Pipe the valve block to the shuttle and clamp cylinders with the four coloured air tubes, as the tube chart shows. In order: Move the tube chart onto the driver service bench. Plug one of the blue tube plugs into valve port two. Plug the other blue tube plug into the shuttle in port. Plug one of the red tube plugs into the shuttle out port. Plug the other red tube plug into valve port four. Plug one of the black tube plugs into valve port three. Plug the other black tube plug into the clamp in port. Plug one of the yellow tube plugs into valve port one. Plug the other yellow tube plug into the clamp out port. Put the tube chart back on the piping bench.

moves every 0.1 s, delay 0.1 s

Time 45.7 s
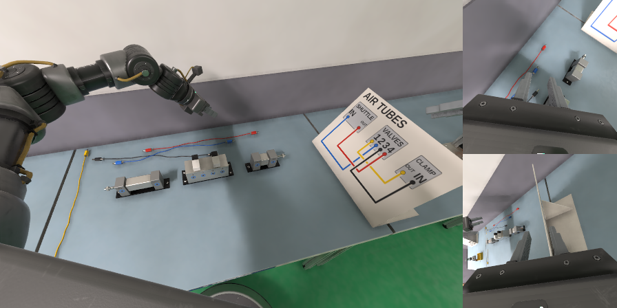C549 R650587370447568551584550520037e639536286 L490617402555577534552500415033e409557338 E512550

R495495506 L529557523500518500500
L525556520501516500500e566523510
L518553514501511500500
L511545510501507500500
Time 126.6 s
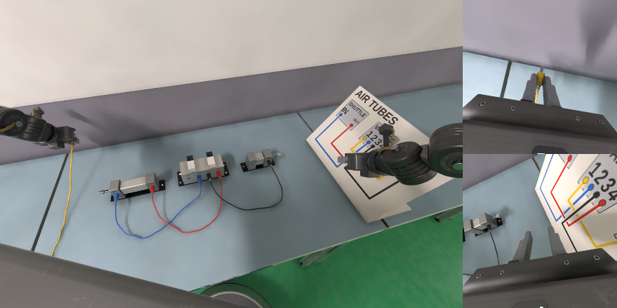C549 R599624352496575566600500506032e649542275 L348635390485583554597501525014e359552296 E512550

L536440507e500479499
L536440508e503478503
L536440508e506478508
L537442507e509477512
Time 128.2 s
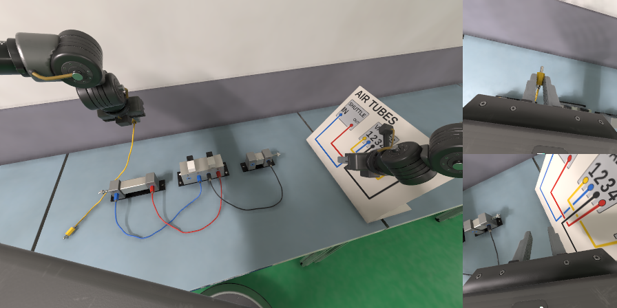C549 R599624352496575566600500506032e648542275 L428608376485583554597501525014e385527322 E512550

L544536461e554496534
L544536459499499499500e569499536
L543536459e580502534
L543537460e594506531
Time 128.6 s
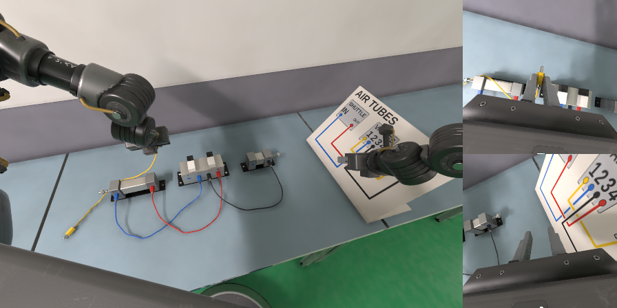C549 R599624352496575566600500506032e649542275 L446622360486583554597500526014e411526336 E512550

L542537460e605513523
L542536460e616518511
L538535463e605525501
L532533470
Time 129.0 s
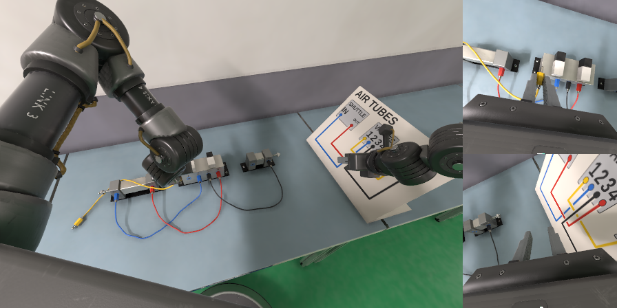C549 R599624352496575566600500506032e648542274 L462637344486583554597500525014e454533342 E512550

L521535482
L510537495
L501533506
L498527510
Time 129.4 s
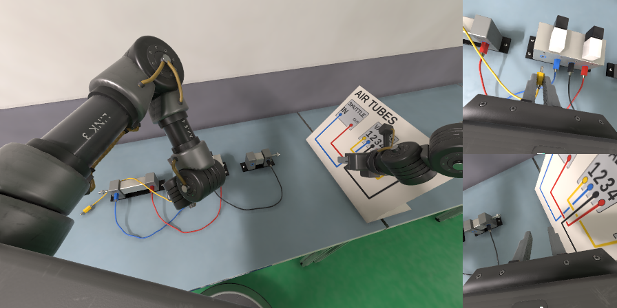C549 R599624352496575566600500506032e648542275 L467651341485583553597500526014e464547342 E512550

L497517512e480516504
Re500499501 L497509512e478509504
L497503509
hold
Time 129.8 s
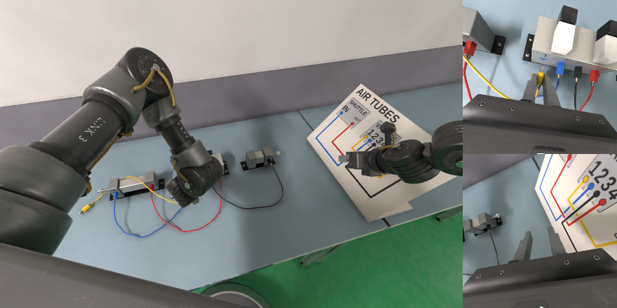C549 R599623353496575566600500506032e648541275 L466655345485583553597500526014e456551343 E512550

hold
hold
hold
hold
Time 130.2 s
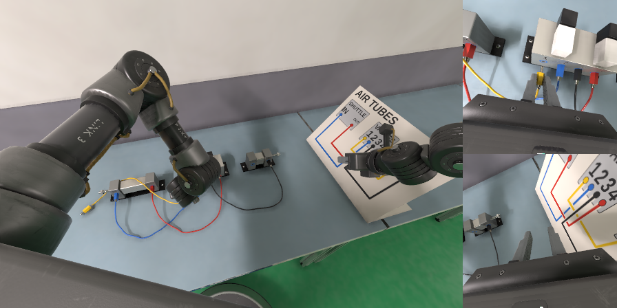C549 R599624352496575566600500506032e648541275 L466655346486583553597500526014e456551343 E512550

hold
L499500504501501500500
L499500507
L498500509
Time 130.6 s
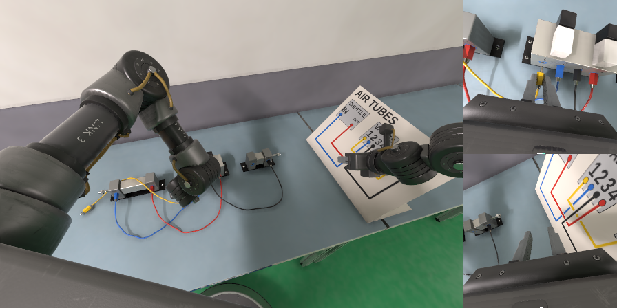C549 R599624352496575566600500506032e648541275 L466655347486583554597500525014e455551344 E512550

L498499508
L497499509
L497499510e482501502
L497499512e478504502
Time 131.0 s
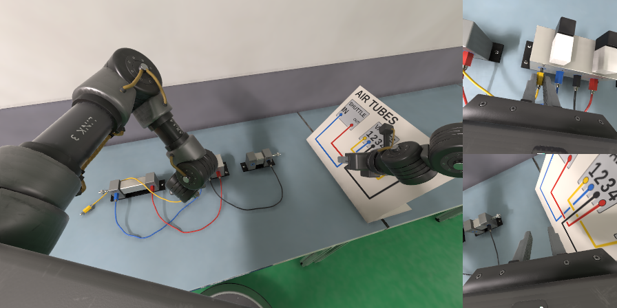C549 R599624352496575566600500506032e648542275 L465656350486583553597500525014e450551344 E512550

L497499513e480504501
L498500512e488504500
L498500510
L500500504
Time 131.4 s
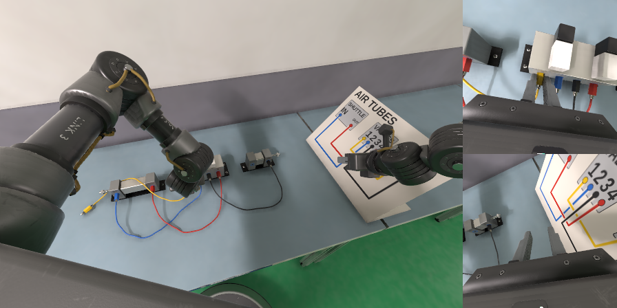C549 R599624353496575566600500506032e648542275 L465656352486584553597500525014e444552345 E512550

L501500501
L501500498
L502499495
L502499495501501500500
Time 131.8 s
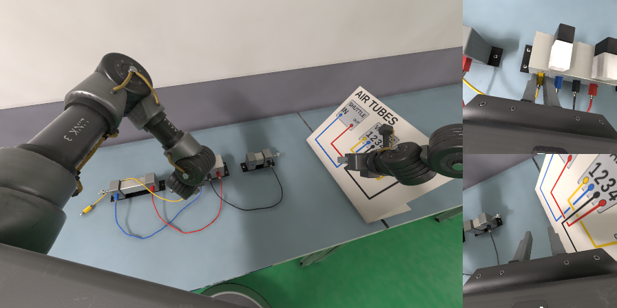C550 R599624352496575566600500506032e648542274 L465656351486583554597500525014e447553344 E512550

hold
L502499495
hold
hold
L502499496499500500512
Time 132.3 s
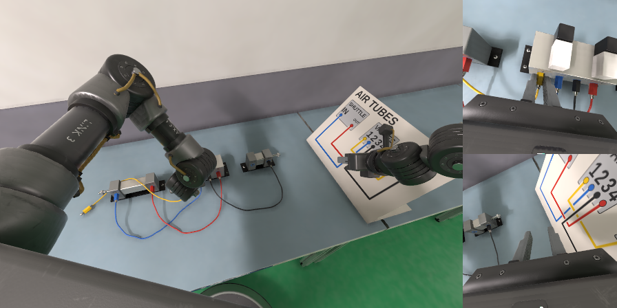C550 R599624352496575566600500506032e648542274 L465656351486582555597500525014e448554344 E512550

hold
hold
hold
hold
hold
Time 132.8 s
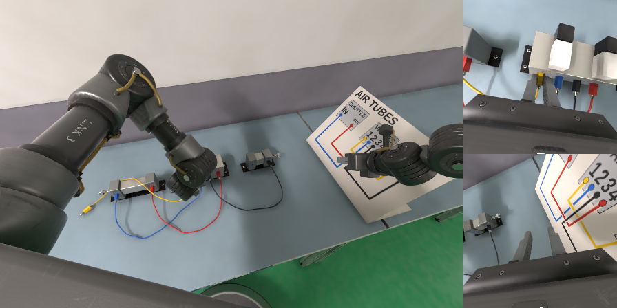C550 R599624352496575566600500506032e648542274 L465656351485582555597501525014e448553344 E512550

L502499496
hold
hold
hold
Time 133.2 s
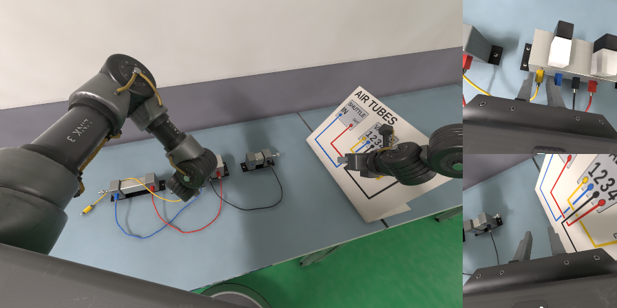C549 R599624352496575566600500506032e648542275 L465656350486583555597500525026e448553344 E512550

hold
L501487497
L501474494e509477500
L496464494501497499500e517460497
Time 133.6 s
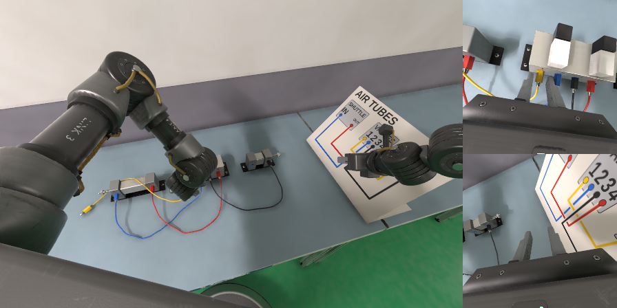C549 R599624352496575566600500506032e648542275 L465651349486583555597500525026e449549344 E512550

L488464495502491499503e516457496
L472471500503482498500e502467497
L458482505505474497500
L449491509506469496500
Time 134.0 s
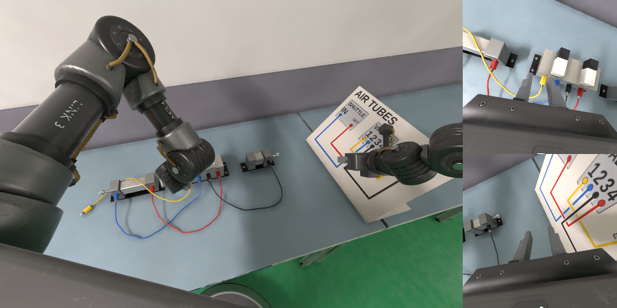C549 R599624352496575566600500506032e648542275 L455640349477581554589495545029e450537343 E512550

L446493510507467495500
L445493509507466495500
L446494506506466496500
L447495503505466496500
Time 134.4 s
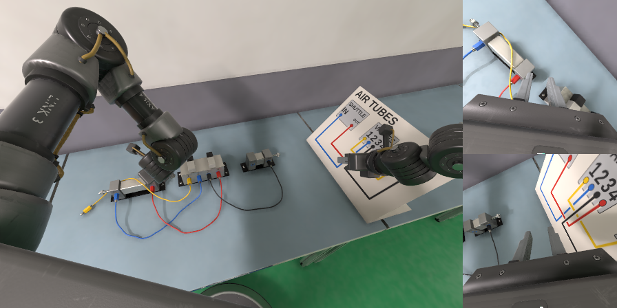C549 R599624352496575566600500506032e648542275 L434637353459578546559485579029e436534343 E512550

L448497499504466495503
L449499495503467495500
L450501490501466495500
L452503486499466495500
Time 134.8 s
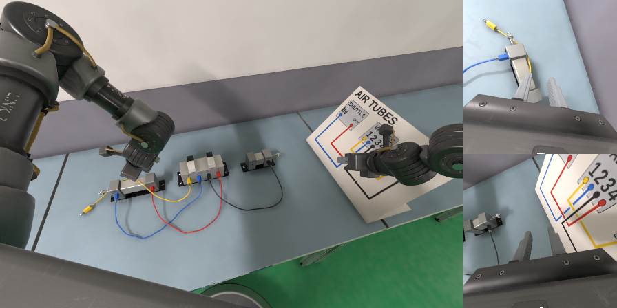C549 R599624352496575566600500506032e648542275 L414637351447580527516478596032e417532339 E512550

L454504482498466494500
L456506478497466494500
L458508475496467493500
L459509472495466493500
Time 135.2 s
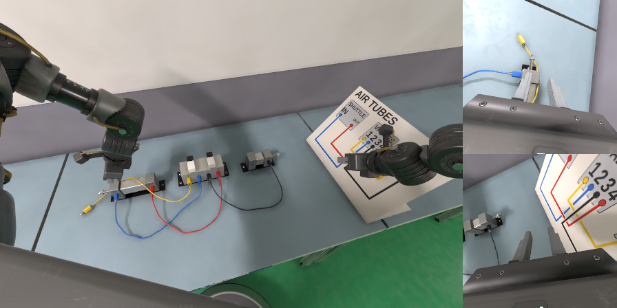C549 R599624352496575566600500506032e648542275 L396639343448585498468483593032e397533332 E512550

L460509471494467492500
L461509471494467492500
L465511473494470493500e460517470
L472518478495475495500e470526477
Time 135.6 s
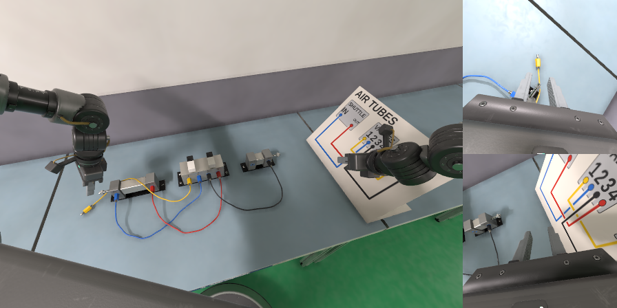C549 R599624352496575566600500506032e648542275 L381643332465589471429495571032e379538320 E512550

L480526484496482496500e480528485
L489527492498490498500e492523495
L495523497e497520499
L500513500
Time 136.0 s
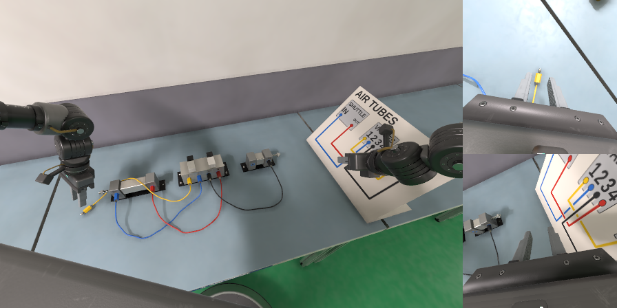C549 R599624352496575566600500506032e649541275 L375652327474589462418501558032e374547316 E512550

hold
hold
hold
hold
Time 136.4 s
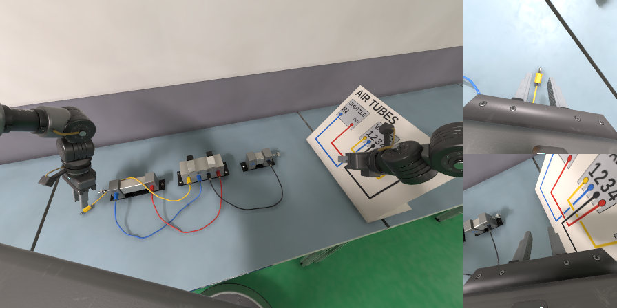C549 R599623352496575566600500506032e648541275 L375653327473589462418500558032e374548316 E512550

L500508500501500500497
L500516500501501499495
L500519499
L500518500e502515502
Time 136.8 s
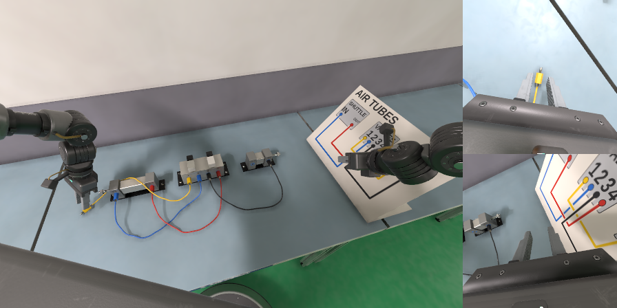C549 R599623352496575566600500506032e648541275 L375658327474589463419500559027e375551317 E512550

L500516500e501515500
L500513500500500500495
L501509500
L501505501
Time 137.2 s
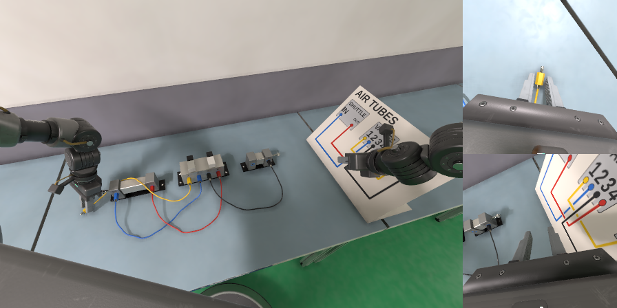C549 R599624352496575566600500506032e648541275 L375664327474589463419501559022e376556317 E512550

L500502500
hold
L500500499501500500478
hold
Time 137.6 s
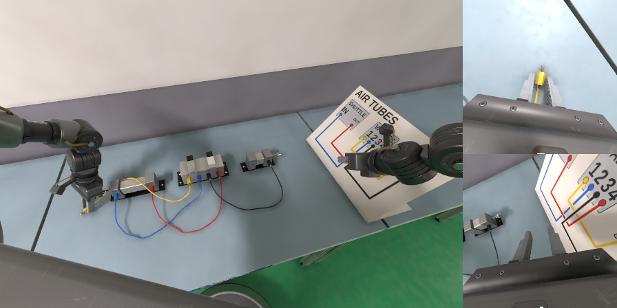C549 R599624352496575566600500506032e648541275 L375664327474589463419500559015e376557317 E512550

L500500500500500500500
hold
hold
hold
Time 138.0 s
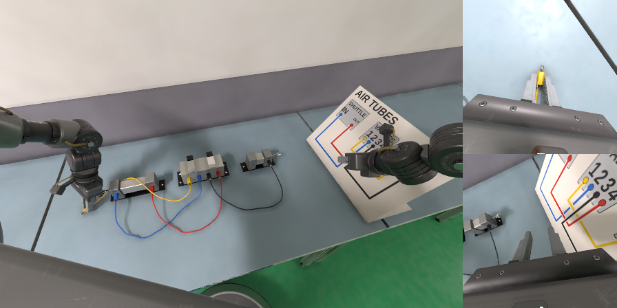C549 R599624352496575566600500506032e648541275 L375664327474589463419500559014e376557318 E512550

L500487501500501500500
L500474503500503500500
L501463510500508500500
L503459517500514500500
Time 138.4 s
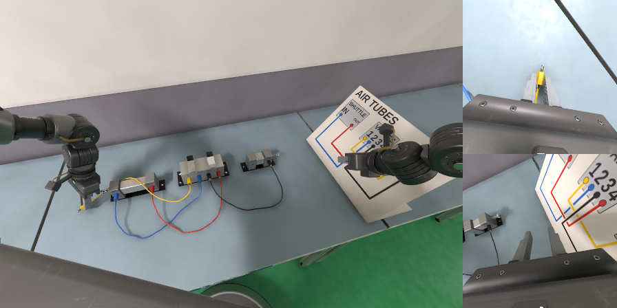C549 R599624352496575566600500506032e649541275 L375656329472589465422500563014e374552316 E512550

L505456527500523500500
L509455533500531500500e511471509
L517458533500535499500
L526462526500536497500
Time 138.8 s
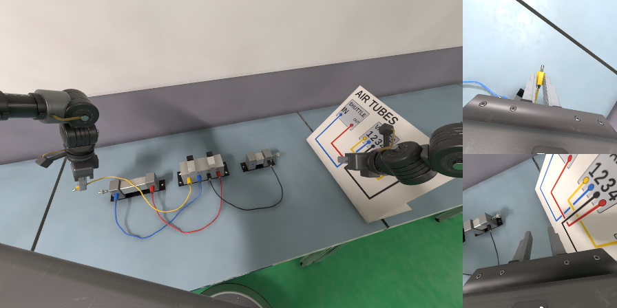C549 R599624352496575566600500506032e648542275 L379639341462590478451501587014e376541318 E512550

L535465518500536495500e507474502
L542467513500535494500e511469503
L546469510499535493500e513467503
L547470509499535493500e511471501
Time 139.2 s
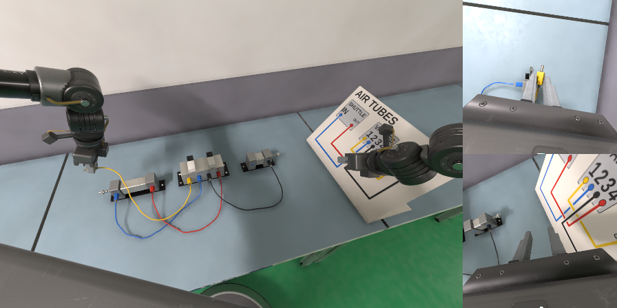C549 R599624352496575566600500506032e649542275 L394625347463593497498502600014e380529319 E512550

L548471508499535493500e511476501
L550473507500535494500e511479502
L554477503500536495500e516481505
L558481500500536496500e521482509
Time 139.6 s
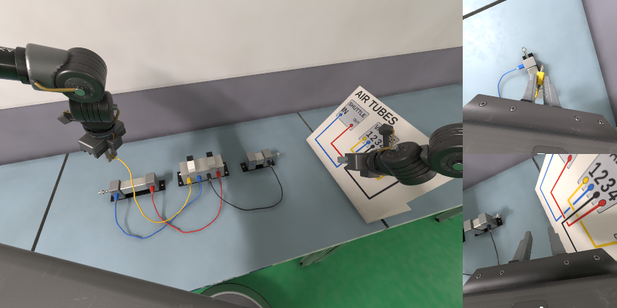C549 R599624352496575566600500506032e649542275 L415615350473595513546501589014e385520320 E512550

L563486495500535498500e530484515
L568490492501535499500e539486520
L569496488502534500500e547487522
L569498486502532500500e554488522
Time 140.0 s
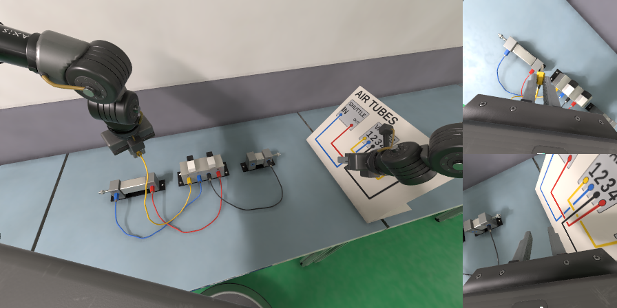C549 R599624352496575566600500506032e648542275 L440610347483595525583500556014e400514327 E512550

L570499484502531500500e560491521
L571500484503531500500e563494518
L571502487503529501500e566498515
L571504489503526501500e566502512
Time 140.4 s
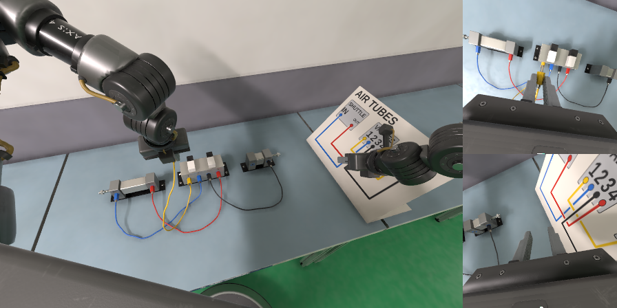C549 R599624352496575566600500506032e648542275 L468610341494594534598500517014e426511335 E512550

L571507494503521500500e566505508
L570510498503517500500
L570513503503512500500
L568515507503507500500
